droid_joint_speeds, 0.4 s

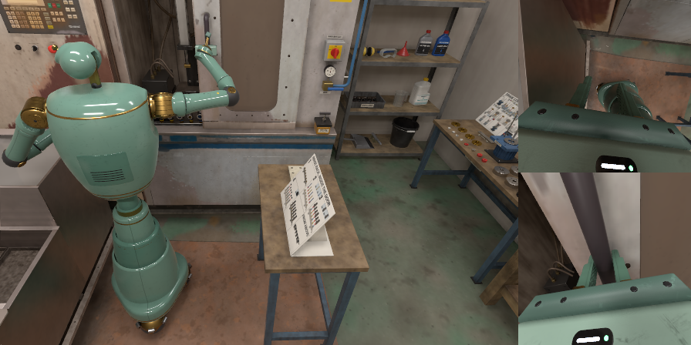R joints 67 77 -41 106 50 -56 64, 568 -494 1471, 98 -19 -8, -19 -98 0, 27. L joints 11 42 -38 138 69 -118 78, 321 185 1037, 32 -10 -94, -31 -95 -1, 46. Torso joints 500. Base. Camera -1281 -349 1991, 77 -20 -61, -22 -97 3

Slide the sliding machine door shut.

[0.05, -0.24, 0.00, 0.12, -0.09, -0.37, 0.21, 0.85, 0.00, 0.01, 0.01, 0.00, 0.00, 0.01, -0.01, 0.58, 0.000, 0.000, 0.000, 0.000]
